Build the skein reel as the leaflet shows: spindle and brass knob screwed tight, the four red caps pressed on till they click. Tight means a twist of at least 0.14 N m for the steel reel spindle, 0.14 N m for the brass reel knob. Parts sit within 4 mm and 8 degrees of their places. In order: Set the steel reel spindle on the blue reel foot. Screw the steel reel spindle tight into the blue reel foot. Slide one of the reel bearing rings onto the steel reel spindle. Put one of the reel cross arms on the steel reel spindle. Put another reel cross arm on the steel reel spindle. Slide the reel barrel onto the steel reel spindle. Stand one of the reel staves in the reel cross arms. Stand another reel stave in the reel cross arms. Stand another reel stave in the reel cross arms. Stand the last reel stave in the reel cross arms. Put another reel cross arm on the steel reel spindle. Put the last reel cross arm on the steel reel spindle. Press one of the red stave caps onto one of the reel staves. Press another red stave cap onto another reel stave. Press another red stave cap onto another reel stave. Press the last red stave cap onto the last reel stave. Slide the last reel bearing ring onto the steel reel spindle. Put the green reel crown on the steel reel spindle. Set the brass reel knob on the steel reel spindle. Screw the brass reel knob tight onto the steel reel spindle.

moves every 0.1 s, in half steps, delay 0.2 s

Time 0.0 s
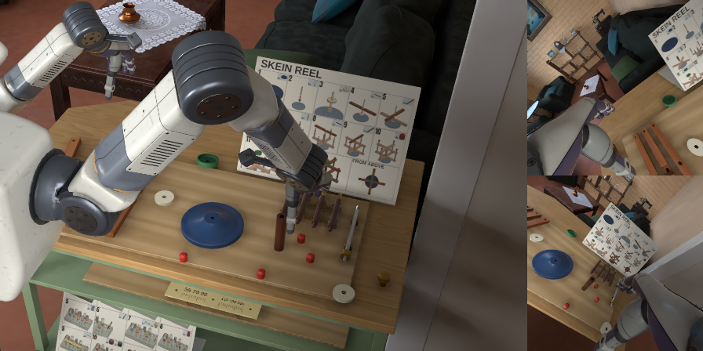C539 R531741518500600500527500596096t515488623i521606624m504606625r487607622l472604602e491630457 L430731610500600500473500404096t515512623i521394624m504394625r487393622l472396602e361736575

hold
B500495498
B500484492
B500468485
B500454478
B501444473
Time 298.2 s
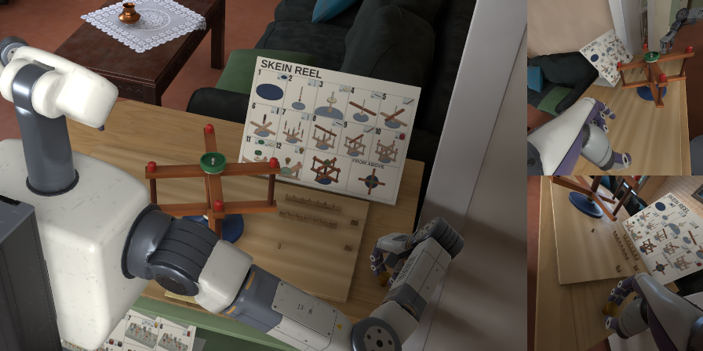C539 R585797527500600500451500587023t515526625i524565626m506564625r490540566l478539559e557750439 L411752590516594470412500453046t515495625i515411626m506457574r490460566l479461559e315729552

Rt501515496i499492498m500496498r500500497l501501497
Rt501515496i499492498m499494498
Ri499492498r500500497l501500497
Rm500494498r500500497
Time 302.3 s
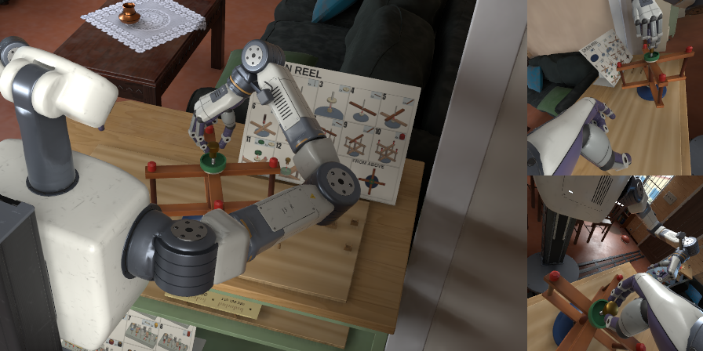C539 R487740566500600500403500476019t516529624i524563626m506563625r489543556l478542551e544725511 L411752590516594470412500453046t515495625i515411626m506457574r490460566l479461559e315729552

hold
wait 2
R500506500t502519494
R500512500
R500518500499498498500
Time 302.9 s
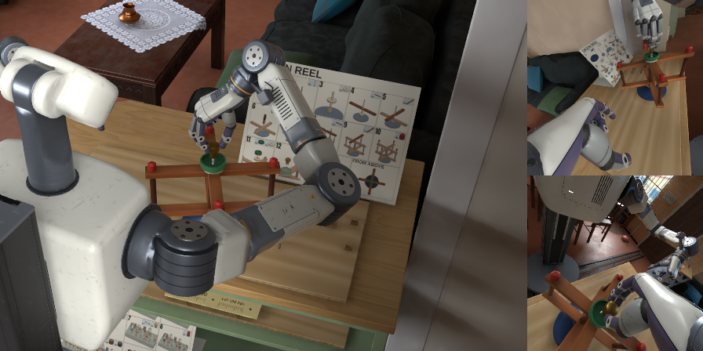C539 R487741566500600500403500476019t516529624i524563626m506563625r489543556l478542551e544725511 L411752590516594470412500453046t515495625i515411626m506457574r490460566l479461559e315729552

R500516500
R500510500
R500504500
hold
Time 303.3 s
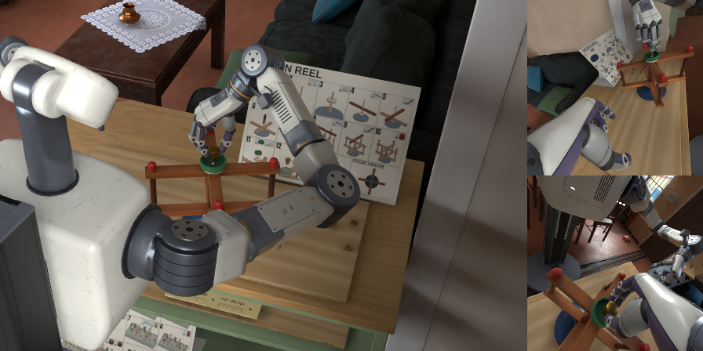C539 R487744566500600500403500475019t515529624i524563626m506563625r489543556l478542551e543726510 L411752590516594470412500453046t515495625i515411626m506457574r490460566l479461559e315729552

hold
R500500500500522500500t502517495i499489496m500493497
R502500499500548500500t502516496i499490497m500494498
R502500499500578500500t502515496
R502500499500596500500i498491497e551498432
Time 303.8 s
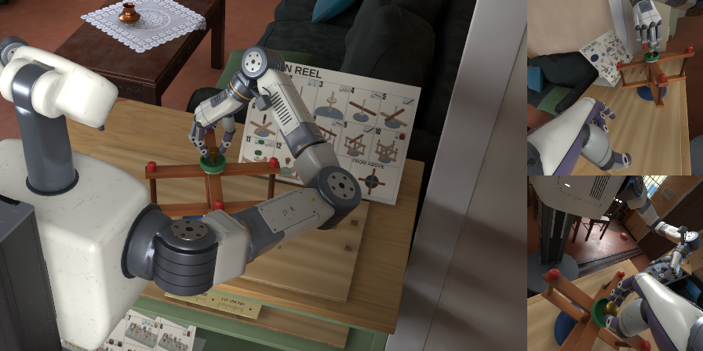C539 R487744566501600499401501490019t515528624i525563625m506563625r489543556l478542551e546727508 L411752590516594470412500453046t515495625i515411626m506457574r490460566l479461559e315729552

R502502499500610500500t503514496
R502502499502612499500
R502502499502612499500i498491497
R502500499503612501500m499494498
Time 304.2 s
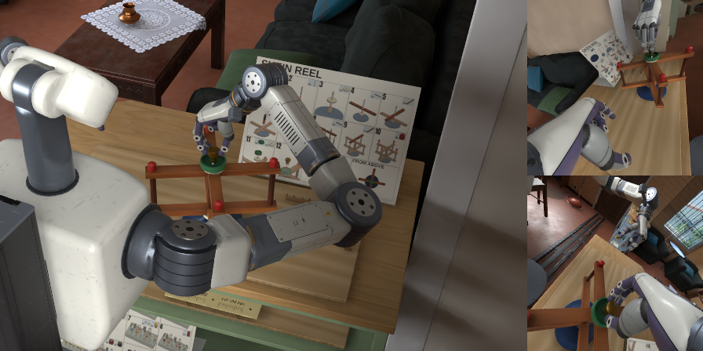C539 R487744566501600499417501556019t514529624i525563625m506563625r489543556l478542551e554726496 L411752590516594470412500453046t515495625i515411626m506457574r490460566l479461559e315729552

R500500500501612502500
R500500500500612500500
R500500500500612500500t503513497
R501500502500614500500
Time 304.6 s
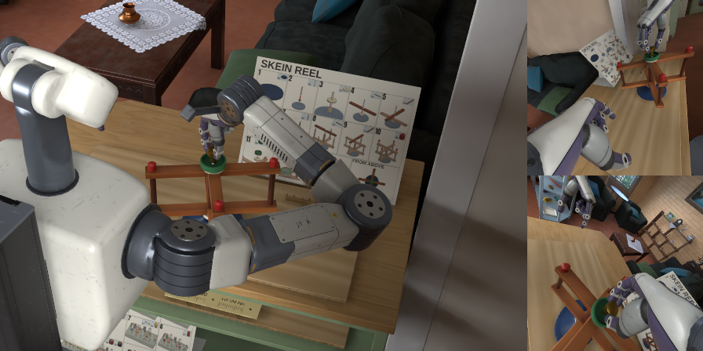C539 R487744566500600499479501598019t515529624i525563625m505563625r489543556l478542551e555722495 L411752590516594470412500453046t515495625i515411626m506457574r490460566l479461559e315729552

R500500500500614500500e454452572
R498502501499612498500e449410573 Le497490499
R498502501499612498500e441378566
R500502500499612498500e432382559
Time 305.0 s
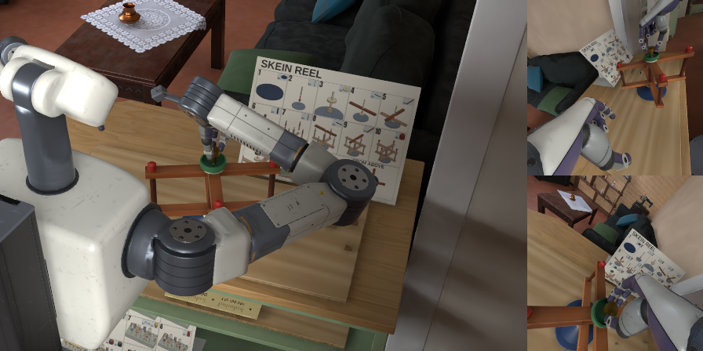C539 R487744566498600500553501585019t515528624i525563625m505563625r489543556l478542551e547713508 L411752590516594470412499453046t515495625i515411626m506457574r490460566l479461559e314728552

R501502502497614499500e423384551
R501502502497612499500e417388540
R501502502497614499500e414396531
R501502502497610499500e415406521
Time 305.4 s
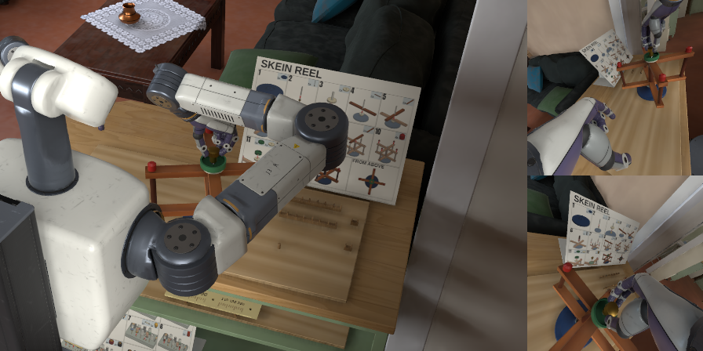C539 R487744566499600501597501525019t514528624i525563625m505563625r489543556l478542551e533690518 L411752590516594470412500453046t515495625i515411626m506457574r490460566l479461559e314728552

R501500502497594499500t505514496i498492498m501496498e426424512
R503502501500568500500t504511498i498494499m500497499e446448506
R503502501t501504499i499498499m500499499e468466500
R503502501499506503500t500499500i500501500m499501500e483472494
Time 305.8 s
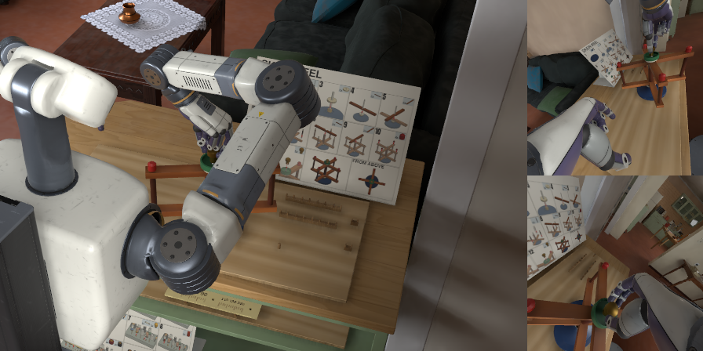C539 R487744566501600501593500463020t515528624i524563626m506563625r489543556l478542551e519675521 L411752590516594470412500453046t515495625i515411626m506457574r490460566l479461559e314728552

R501502502499476503500t500497500i501504500m500503500e490470487
R500500500498450501500t500496500i501506500m500505500
R500500500500418500500t501495500i500508500m501508500r500498504l501498504
R500500500500396500500r500499504l500499503e546482460
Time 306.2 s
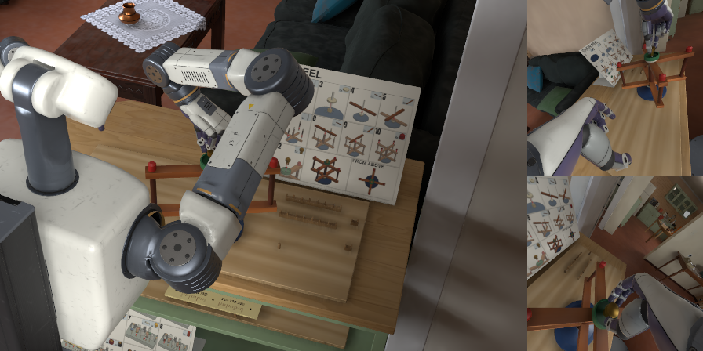C539 R488744566500600500596500473027t514524625i525566625m505566625r489543556l478542551e517669518 L411752590516594470412500453046t515495625i515411626m506457574r490460566l479461559e314728552

R500500500500384500500t501499500i499503500r500498507l501498506
R500498500500380500500l500499503
R500498500500380500500r500500503l500500503
R500498500501380502500r500500502l500500502
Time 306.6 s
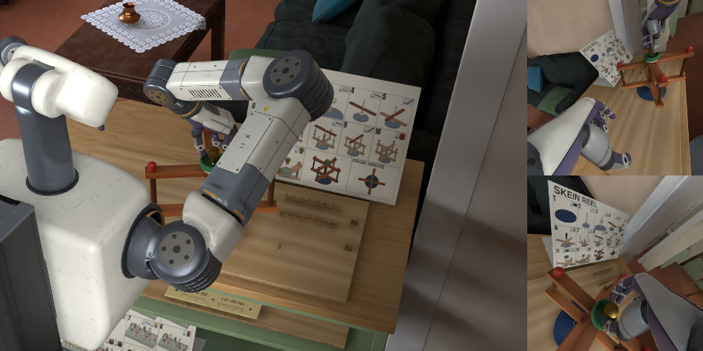C539 R487744567500600500588500547036t515521625i524572625m506572625r490540563l478539557e529668509 L411752590516594470412500453046t515495625i515411626m506457574r490460566l479461559e314728552

R499500498499380503500r500500502
R499500498501382502500e585548422
R500500500501390502500r500500502l501500501
R501500502501400502500l501500501
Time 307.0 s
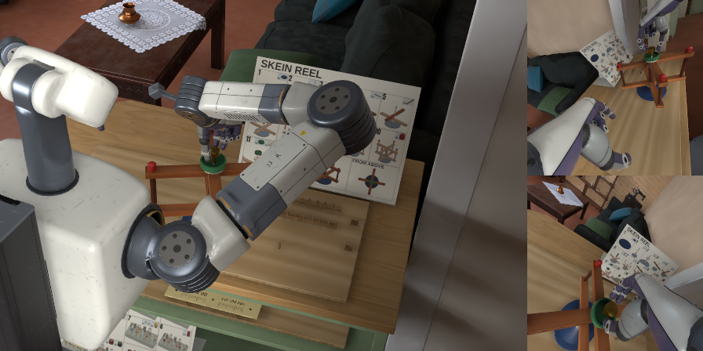C539 R487744566500600499525501597035t515521625i524572625m506572625r490540565l478539558e547675495 L411752590516594470412500453046t515495625i515411626m506457574r490460566l479461559e314728552

R501500502501406502500
R502500503501412502500
R502500503499416503500
R501500502499414503500e520586511
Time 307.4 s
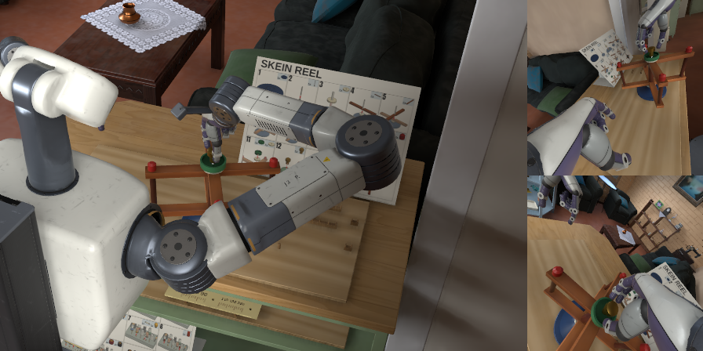C539 R487744566501600500461501592035t515521625i524572625m506572625r490541566l479539559e555684486 L411752590516594470412500453046t515495625i515411626m506457574r490460566l479461559e314728552

R499500503499410503500e514612529
R503502501498402501500e500608544
R501502502500394500500
R498502501500386500500
